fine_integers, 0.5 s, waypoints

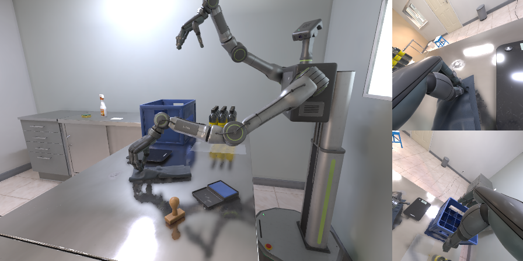R 696 140 612, 0 0 -100, 100 0 0, 114, tips 18 -13 147, 25 124 148, 5 125 149, -15 125 145, -33 123 122. L 854 509 28, 3 2 -100, -80 -60 -3, 0, tips 19 -47 148, 27 -61 150, 6 -58 149, -15 -57 145, -33 -60 130. Camera 386 1270 426, 23 -94 -25, -97 -24 -1
69620,13986,61243,-22215,-22211,47,11420,1774,-1266,14698,2509,12407,14843,469,12464,14913,-1493,12508,14473,-3344,12295,12239,85405,50899,2787,-27789,13971,-227,0,1853,-4722,14801,2749,-6092,14994,629,-5848,14893,-1514,-5708,14459,-3309,-5965,12996

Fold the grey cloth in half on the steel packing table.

69636,13979,61227,-22213,-22212,22,11420,1774,-1264,14699,2510,12406,14843,469,12464,14914,-1494,12507,14473,-3344,12294,12240,85409,50904,2779,-27789,13972,-228,4038,1746,-2255,14782,2447,-8444,14933,505,-8158,14809,-1534,-8099,14471,-3273,-8640,12999
